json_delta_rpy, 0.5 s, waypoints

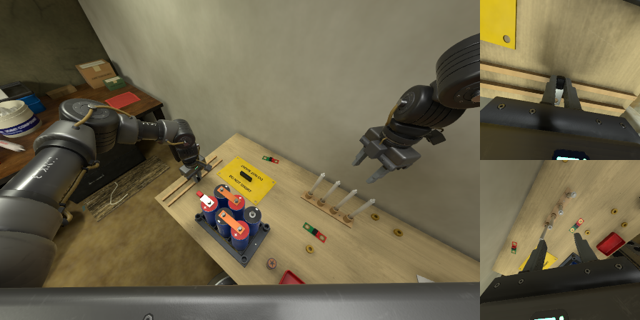R 406 -371 298, 0 0 -100, -98 -18 0, 54. L 565 200 26, 0 0 -100, -78 63 0, 15. Base. Camera 128 -1 678, 65 -1 -76, -1 -100 0

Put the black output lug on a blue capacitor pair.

{"right": {"rotation": {"roll": -0.1, "pitch": 0.0, "yaw": 0.1}}, "left": {"position": {"x": -86.2, "y": -92.1, "z": 152.4}, "rotation": {"roll": -0.1, "pitch": 0.3, "yaw": 0.1}, "grip": 0.00}}
